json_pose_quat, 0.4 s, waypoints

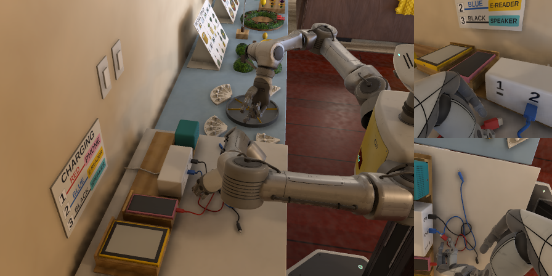R 508 -170 1042, 38 88 -29, -27 -20 -94, 17, tips 15 27 134, 16 74 135, 7 47 80, -11 43 72. L 627 3 835, 37 -33 -87, -66 -75 0, 12, tips 15 -31 134, 16 -70 135, 7 -47 80, -11 -44 72. Base. Camera 461 921 1805, 12 -77 -63, -98 -17 2
{"right": {"position": [0.508, -0.170, 1.042], "rotation": [0.590, -0.770, 0.231, -0.070], "gripper": 0.017, "thumb": [0.015, 0.027, 0.134], "index": [0.016, 0.074, 0.135], "middle": [0.007, 0.047, 0.080], "ring": [-0.011, 0.043, 0.072]}, "left": {"position": [0.627, 0.003, 0.835], "rotation": [0.091, 0.904, -0.343, 0.240], "gripper": 0.012, "thumb": [0.015, -0.031, 0.134], "index": [0.016, -0.070, 0.135], "middle": [0.007, -0.047, 0.080], "ring": [-0.011, -0.044, 0.072]}, "base": [0.000, 0.000, 0.000]}

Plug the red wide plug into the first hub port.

{"right": {"rotation": [0.590, -0.771, 0.231, -0.070], "thumb": [0.014, 0.028, 0.134]}, "left": {"position": [0.630, 0.000, 0.820], "rotation": [0.092, 0.903, -0.343, 0.241], "ring": [-0.011, -0.043, 0.072]}}
